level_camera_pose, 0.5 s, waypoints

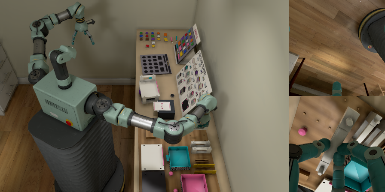R 356 1235 897, 0 100 9, 3 9 -100, 7, tips 0 -19 146, 7 5 142, -4 6 144. L -414 1083 1533, 0 100 0, 88 0 -48, 142, tips 0 82 147, 71 -41 147, -71 -41 147. Base. Camera 1391, 2 74 67, 100 -2 0
R589809474500600509503509400007t500500500i500500500m500500500 L396771633500600500588500452142t500500500i500500500m500500500 B500500500

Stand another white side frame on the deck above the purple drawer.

R577809487500600509505509401025t500532480i477481479m523475474
